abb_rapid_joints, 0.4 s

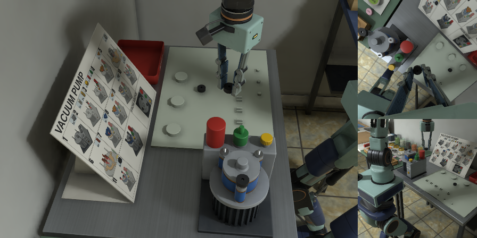R joints -20 9 -26 109 4 63 -53, 439 -30 268, 0 -1 -100, 71 -71 1, 27. Torso joints 352. Base. Camera 602 641 873, -4 -68 -73, -100 9 -2
MoveAbsJ [-19.6,8.6,-25.8,109.4,3.6,62.8,-52.7], vmax, fine, tool0;
g_MoveTo 27.0;
Set_torso [351.5];
Set_base [0.0,0.0,0.0];

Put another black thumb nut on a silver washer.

MoveAbsJ [-24.7,11.1,-20.3,106.3,4.2,63.2,-49.9], vmax, fine, tool0;
g_MoveTo 0.0;
Set_base [0.1,0.0,0.0];
